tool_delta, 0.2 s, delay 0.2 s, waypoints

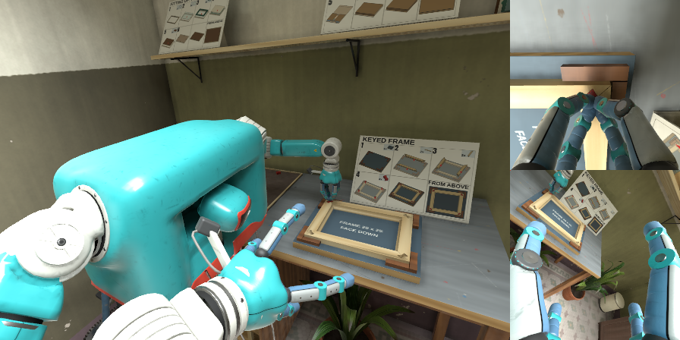R 35 264 294, 64 24 73, 76 -7 -65, 126, tips 0 -73 123, 72 0 123, 0 72 123, -72 0 123. L 266 551 969, 0 100 0, -25 0 97, 0, tips 0 5 123, 8 0 123, 0 -5 124, -8 0 124. Base. Camera 620, -3 39 92, 100 8 0

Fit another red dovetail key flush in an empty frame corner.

R501500500 L500500468500500500530t500520501i517500500m500481500r483500500 B499500500
